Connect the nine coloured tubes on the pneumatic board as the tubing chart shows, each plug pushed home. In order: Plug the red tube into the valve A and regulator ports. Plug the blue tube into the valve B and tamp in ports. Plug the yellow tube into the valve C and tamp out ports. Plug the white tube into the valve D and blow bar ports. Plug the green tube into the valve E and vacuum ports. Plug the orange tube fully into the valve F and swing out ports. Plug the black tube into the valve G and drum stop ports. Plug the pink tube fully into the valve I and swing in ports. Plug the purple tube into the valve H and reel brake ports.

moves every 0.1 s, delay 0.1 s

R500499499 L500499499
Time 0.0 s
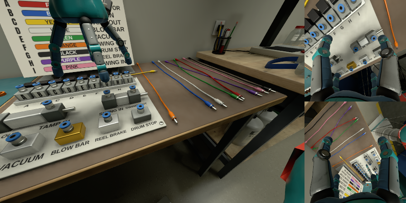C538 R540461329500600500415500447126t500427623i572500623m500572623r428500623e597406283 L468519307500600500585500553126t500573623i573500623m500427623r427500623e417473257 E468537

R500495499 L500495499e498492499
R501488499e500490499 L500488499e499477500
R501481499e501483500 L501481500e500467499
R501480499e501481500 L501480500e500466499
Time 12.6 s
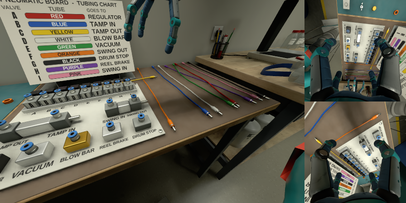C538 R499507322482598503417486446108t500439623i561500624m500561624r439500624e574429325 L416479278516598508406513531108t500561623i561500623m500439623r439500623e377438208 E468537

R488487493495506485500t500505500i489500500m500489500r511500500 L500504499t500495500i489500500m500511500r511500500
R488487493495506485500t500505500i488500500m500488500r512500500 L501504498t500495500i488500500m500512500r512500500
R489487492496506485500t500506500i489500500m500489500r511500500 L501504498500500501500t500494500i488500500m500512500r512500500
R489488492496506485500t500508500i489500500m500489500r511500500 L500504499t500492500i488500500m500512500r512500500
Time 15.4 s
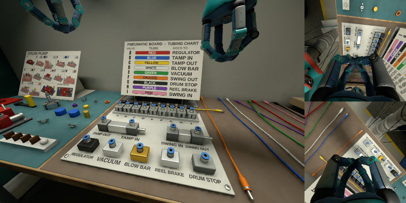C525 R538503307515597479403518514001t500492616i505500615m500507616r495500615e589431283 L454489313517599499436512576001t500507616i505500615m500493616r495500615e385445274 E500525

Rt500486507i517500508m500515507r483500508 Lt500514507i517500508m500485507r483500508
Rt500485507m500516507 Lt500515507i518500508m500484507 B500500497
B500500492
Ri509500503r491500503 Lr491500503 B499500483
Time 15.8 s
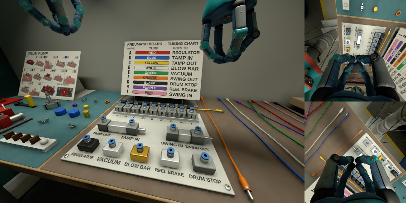C525 R538503307515597479403518514023t500481622i517500622m500517621r483500622e590431282 L454489313517599499436512576022t500519622i517500622m500483621r484500622e385445275 E500525

Lr496500501 B499500475
R501498498 L501498498 B499499469
R501499499 B499498464
B498497458
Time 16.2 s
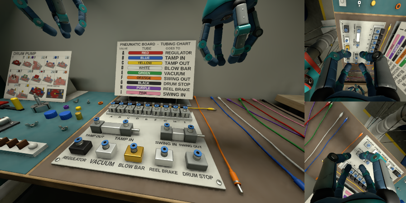C525 R538503307515597479403518514031t500477623i522500623m500522623r478500623e590431281 L454489313517599499436512576031t500522623i522500623m500478623r478500623e386445276 E500525

B498495452
R501498499 B498494446
L501498499 B498492441
B498490436
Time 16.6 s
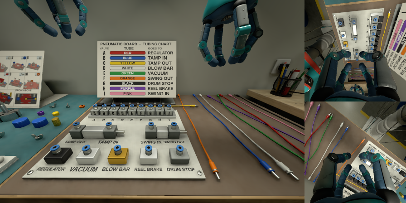C525 R538503307515597479403518514032t500477623i522500623m500522623r478500623e591431281 L454489313517599499436512576031t500522623i523500623m500478623r478500623e386445277 E500525

L501499500 B497488431
B497486429
B497484424
R501498499 L500498500500501500500 B498481420
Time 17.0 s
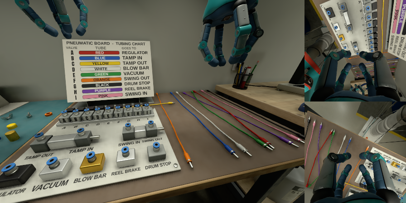C525 R538503307515597479403518514032t500477623i522500623m500522623r478500623e592431280 L454489313517599499436512576031t500522623i523500623m500478623r478500623e387445278 E500525

B498479418
B499476414
L500498499 B500474411
B501471412
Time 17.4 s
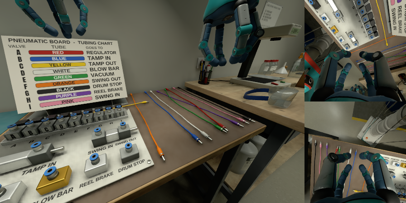C525 R538503307515597479403518514032t500477623i522500623m500522623r478500623e593431280 L454489313517599499436512576031t500522623i523500623m500478623r478500623e387445279 E500525

B502469416
B502466419
L500499499 B502462431
B501459437
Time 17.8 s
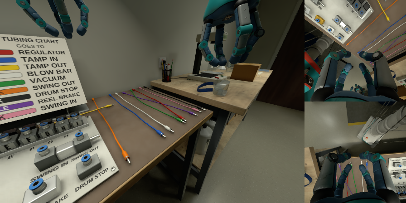C525 R538503307515597479403518514032t500477623i522500623m500522623r478500623e591431280 L454489313517599498436512576031t500522623i523500623m500478623r478500623e386445278 E500525

B501457432
L501498499 B501455432
B500452438
B500449449
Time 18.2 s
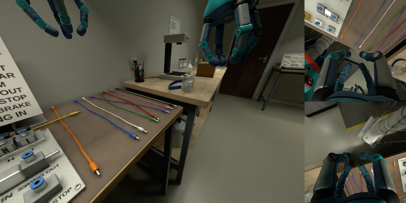C525 R538503307515597479403518514032t500477623i522500623m500522623r478500623e591431280 L455489313517599498436512576031t500522623i523500623m500478623r478500623e386445278 E500525

B500447453
B500444459
B499442464
R500499500 B498440471
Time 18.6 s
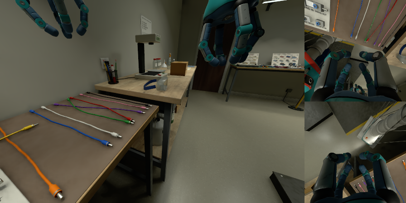C525 R538503307515597479403518514032t500477623i522500623m500522623r478500623e591431281 L454489313517599498436512576031t500522623i523500623m500478623r478500623e386445277 E500525

B498438476
B497437473
B498435478
L500499500500499500500 B498434487
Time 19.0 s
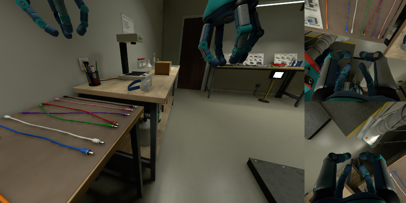C525 R538503307515597479403518514032t500477623i522500623m500522623r478500623e591431281 L454489313517599499436512576031t500522623i523500623m500478623r478500623e386445277 E500525

B497432496
B497431504
B496432497
B501432492
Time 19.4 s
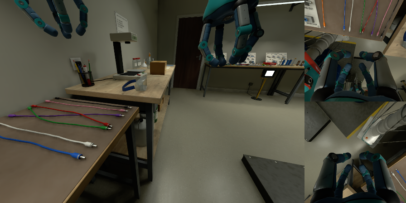C525 R538503307515597479403518514032t500477623i522500623m500522623r478500623e591430282 L454489313517599499436512576031t500522623i523500623m500478623r478500623e385445275 E500525

B513432489
B527432491
B539433488
B549433483
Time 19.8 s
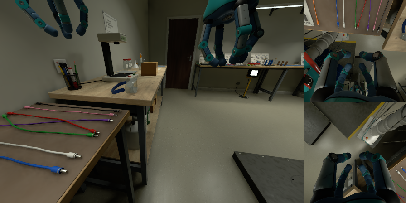C525 R538503307515597479403518514032t500477623i522500623m500522623r478500623e591431284 L454489313517599499436512576031t500522623i523500623m500478623r478500623e386445279 E500525

B555432479
B558432477
B557432479
B552431484
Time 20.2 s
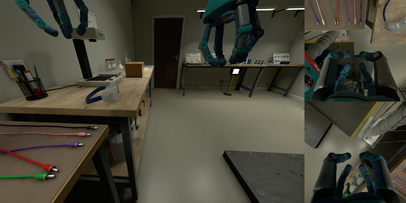C525 R538503307515597479403518514032t500477623i522500623m500522623r478500623e591431284 L454489313517599499436512576031t500522623i523500623m500478623r478500623e386445280 E500525

B543431490
B532430499
B519429510
L499497495 B507428520
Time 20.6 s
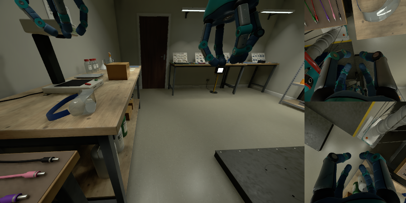C526 R538503307515597478403518514032t500477623i522500623m500522623r478500623e590430282 L454489313517599498436512576031t500522623i523500623m500478623r478500623e385445274 E500525

B501428529
B498430514
B500433496
B503434508
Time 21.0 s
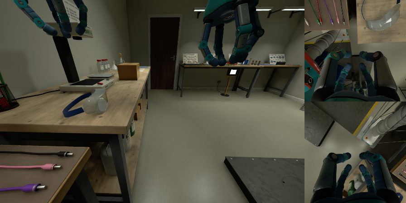C525 R538503307515597479403518514032t500477623i522500623m500522623r478500623e592431282 L454489313517599499436512576031t500522623i523500623m500478623r478500623e387445278 E500525

B505434541
R495498499 L495498498 B505433567
B503436570
B500441546
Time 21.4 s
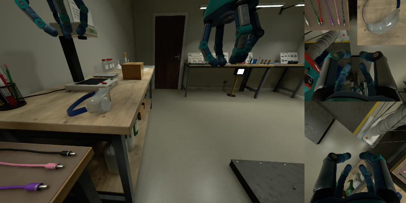C525 R538503307515597479403518514032t500477623i522500623m500522623r478500623e589431284 L454489313517599499436512576031t500522623i523500623m500478623r478500623e384445272 E500525

B501444542
R504500503 B503444572
R496498500 L495499500 B503445598
B500449600
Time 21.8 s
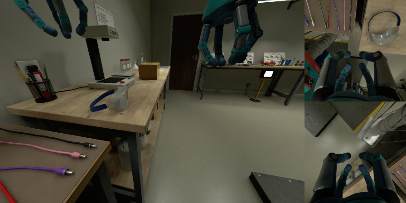C526 R538503307514597478403518514032t500477623i522500623m500522623r478500623e586431286 L454489313516599498436512576031t500522623i523500623m500478623r478500623e382445268 E500525

R499497497 B498455581
L504498499 B499460567
B501462576
B503463593
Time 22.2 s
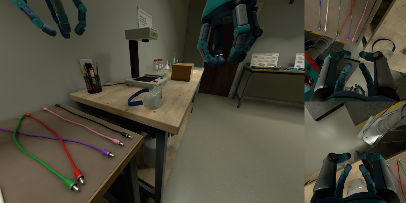C525 R538503307515597479403518514032t500477623i522500623m500522623r478500623e587431286 L454489313517599499436512576031t500522623i523500623m500478623r478500623e382445271 E500525

R496498498 B503466595
B502471585
R502499500 B502474580
L500499500 B503477577
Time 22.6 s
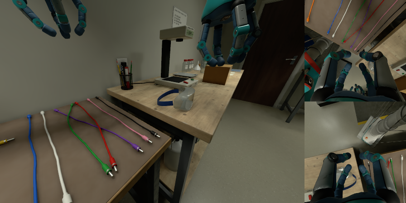C525 R538503307515597479403518514032t500477623i522500623m500522623r478500623e587431285 L454489313517599499436512576031t500522623i523500623m500478623r478500623e383445271 E500525

B504480575
B505482571
B505485565
B505487561
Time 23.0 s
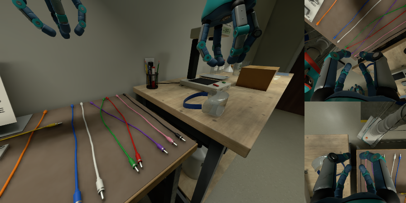C525 R538503307515597479403518514032t500477623i522500623m500522623r478500623e588431285 L454489313517599499436512576031t500522623i523500623m500478623r478500623e383445272 E500525

B505489554
L500498500 B505491546
B504492537
B504494529
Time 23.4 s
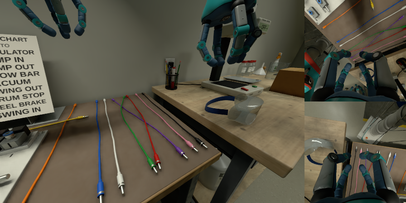C525 R538503307515597479403518514032t500477623i522500623m500522623r478500623e589431284 L454489313517599499436512576031t500522623i523500623m500478623r478500623e384445273 E500525

B504495519
R501498498 L501498499 B504496512
hold
hold
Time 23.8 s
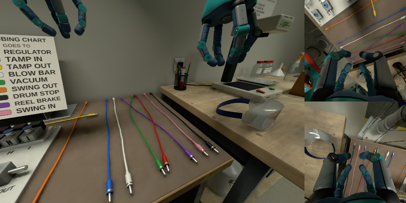C525 R538503307515597479403518514032t500477623i522500623m500522623r478500623e590431282 L454489313517599499436512576031t500522623i523500623m500478623r478500623e384445274 E500525

hold
R496504498498501499500 L501502502501502502500 B500500500
R492511496496503498500 L502506505501504504500
R487518492493505497500 L503509508502507506500
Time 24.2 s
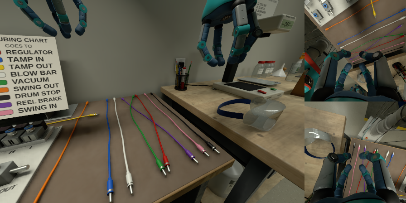C525 R537504306516596476403519515032t500477623i522500623m500522623r478500623e587432284 L454490314515599499437510577031t500522623i523500623m500478623r478500623e386445276 E500525

R483524491490507496500 L504513513504510508500
R480530491489509495500 L506516515504512509500
R478531489489509495500e472524515 L507516515504513510500
R478530488488509495500e471527514 L506515515505513510500
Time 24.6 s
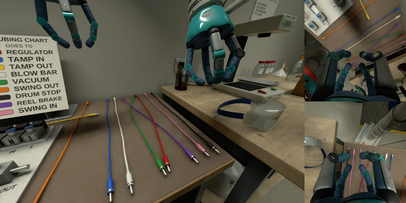C525 R529516302518590461407529522032t500477623i522500623m500522623r478500623e576442291 L456496320503600502449500586031t500522623i523500623m500478623r478500623e393447281 E500525

R478530488488509495500e474531512 L506515515505513510500
R478531489488509495500e476535510 L506516515505513510500
R478532489488509495500e474537508 L506517515505513511500
R478531488488509495500e476538505 L505516515505512511500
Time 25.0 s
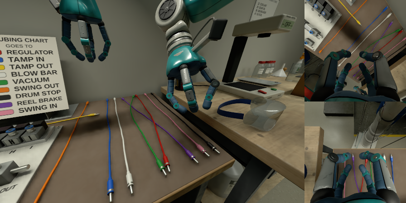C525 R519530297519580443413541528032t500477623i522500623m500522623r478500623e564457295 L458504327488599510468487594031t500522623i523500623m500478623r478500623e402449286 E500525

R479531488489509496500e479543504 L505515514504512510500
R481531489490508496500e483547501 L505514512504511509500
R484530491491507496500e482543498 L504512510503509507500
R489523494494504498500 L502508507502506505500
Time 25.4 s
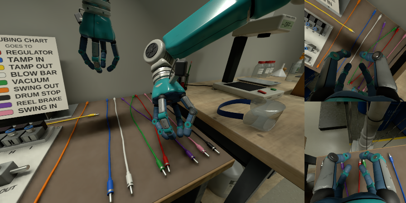C525 R511543292516568428420551531032t500477623i522500623m500522623r478500623e556476296 L460511333476595518487478597031t500522623i523500623m500478623r478500623e409452290 E500525

R494516496497502499500 L501504503502504503500
R498507497
R499502498 L500499499
hold
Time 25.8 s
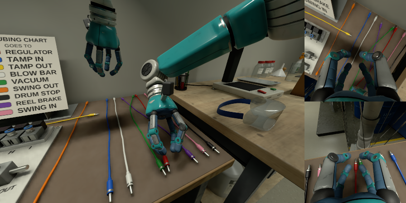C525 R508549291515564425422554531032t500477623i522500623m500522623r478500623e553481295 L460513335474594521493476597031t500522623i523500623m500478623r478500623e410452290 E500525

hold
hold
hold
hold
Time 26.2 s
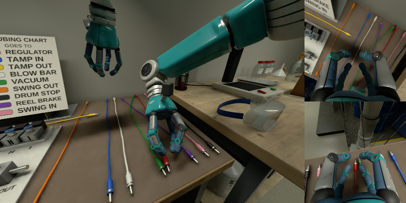C525 R508550291514564425422554531032t500477623i522500623m500522623r478500623e553481295 L460513335474594521493476597031t500522623i523500623m500478623r478500623e410452290 E500525

R501499499
hold
hold
hold
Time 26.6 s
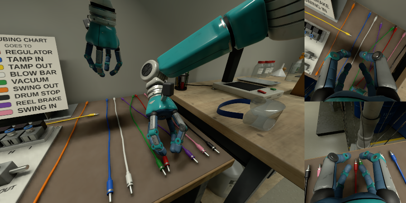C525 R508550291514564425422554531032t500477623i522500623m500522623r478500623e553481295 L460513335474594521493476597031t500522623i523500623m500478623r478500623e410452290 E500525

R500500499504500501500t500503499i496500499m500497499r504500499
R500502499509500501500t500510496i486500494m500487495r514500494
R500504499513501502500t500503499i495500498m500496499r505500498
R499505499514501503500t500509496i486500493m500487494r514500493
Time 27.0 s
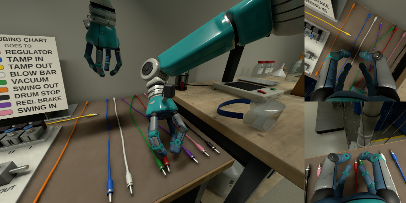C525 R508551291514571431421550536020t500483621i515500621m500516621r485500621e556477296 L460513335474594521493476597031t500522623i523500623m500478623r478500623e410452290 E500525

R499507499512500502500t500496502i506500503m500505503r494500503
R499508499509500501500e502491500
R499508499506500501500t500494503e501497500
R501508499i505500502r495500502e499502500
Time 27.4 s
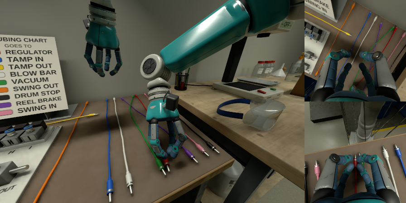C525 R508555291511581443420541544023t500481622i517500622m500518622r483500622e558473296 L460513335474594521493476597031t500522623i523500623m500478623r478500623e410452290 E500525

R504506499500499500500
R506504500499498500500
R510503501498496500500
R512502501496495499500m500501500
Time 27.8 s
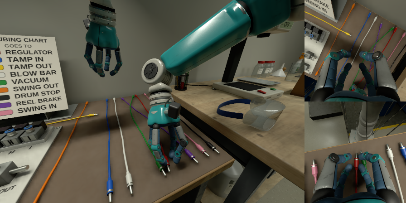C525 R510558291512581443419541542026t500480623i520500623m500519623r480500623e559475296 L460513335474594521493476597031t500522623i523500623m500478623r478500623e410452290 E500525

R508501501494497499500
R502501500494499499500
hold
R500500498499500499500m500502501r497500501
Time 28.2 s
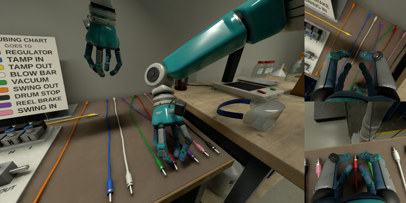C525 R512558292515577438418545535026t500480623i520500623m500519622r482500622e558478296 L460513335474594521493476597031t500522623i523500623m500478623r478500623e410452290 E500525

hold
hold
Rt500501500i499500500r498500501
Rt500505500i495500500m500497501r503500501
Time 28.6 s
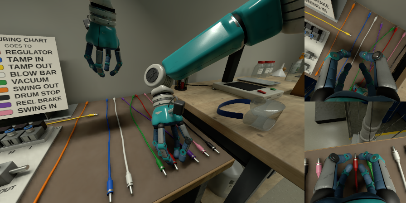C525 R512558292515577437418545535026t500480623i520500623m500519622r481500623e558478296 L460513335474594521493476597031t500522623i523500623m500478623r478500623e410452290 E500525

hold
Rt500505500i495500500m500496501r504500501
Rt500505500i495500500m500495500r505500500
R500500498t500505500i495500500m500500499r500500499
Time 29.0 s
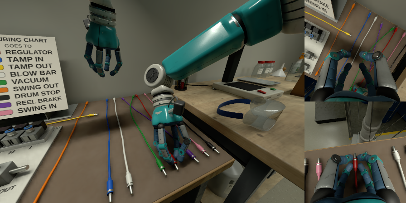C525 R512558292515577438418545535018t500485623i515500623m500516623r484500624e558478296 L460513335474594521493476597031t500522623i523500623m500478623r478500623e410452290 E500525

Rt500505500i495500500m500501500
Rt500505500i494500500
Rt500505500i494500500m500501500
Rt500505500i494500500
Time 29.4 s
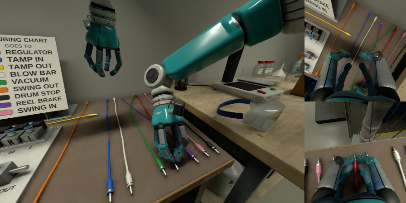C525 R512558292515576437418545535012t500491623i510500624m500516623r484500623e558478296 L460513335474594521493476597031t500522623i523500623m500478623r478500623e410452290 E500525

Rt500505499i494500499r499500500
Rt500504497i493500496m500494498r505500498
Rt500509494i485500490m500486494r513500494
Rt500514489i478500483m500478488r521500488
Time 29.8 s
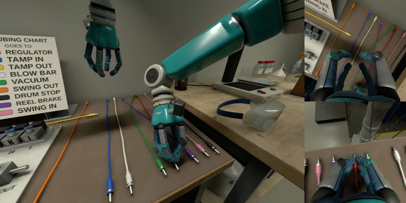C525 R512559292515576437418545535009t500493623i507500624m500516622r484500622e558478296 L460513335474594521493476597031t500522623i523500623m500478623r478500623e410452290 E500525

Rt500515490i478500484r520500488
Rt500512493i482500488m500484491r516500491
Rt500509495i486500491m500488494r513500494
hold
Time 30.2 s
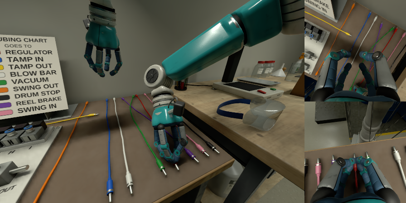C525 R512559292516576437418546535005t500495622i505500622m500513622r486500621e558478296 L460513335474594521493476597031t500522623i523500623m500478623r478500623e410452290 E500525

Rm500488493
Ri485500490r513500493
hold
R500497499
